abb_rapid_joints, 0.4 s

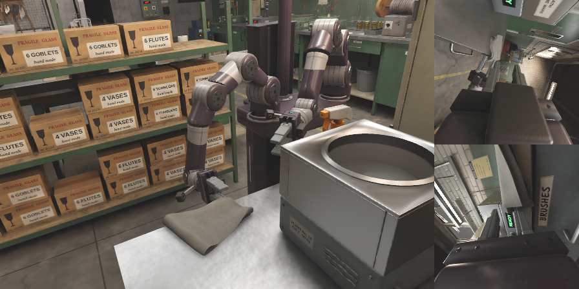R joints 75 48 53 67 -72 -100 -77, 373 -539 868, 97 0 24, 24 1 -97, 33. L joints -60 31 27 90 -3 -49 91, 366 -359 964, 46 -87 -18, 8 -16 98, 30. Torso joints 606. Camera 968 -829 1351, -81 38 -44, 46 89 -7
T_ROB_R: MoveAbsJ [74.7,47.9,52.6,66.5,-72.2,-100.1,-76.9], vmax, fine, tool0;
T_ROB_R: g_MoveTo 33.3;
T_ROB_L: MoveAbsJ [-60.0,31.4,27.1,90.5,-2.7,-49.0,91.4], vmax, fine, tool0;
T_ROB_L: g_MoveTo 30.0;
Set_torso [606.0];

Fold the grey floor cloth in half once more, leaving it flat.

T_ROB_R: MoveAbsJ [74.5,47.3,52.1,66.6,-73.3,-98.5,-76.4], vmax, fine, tool0;
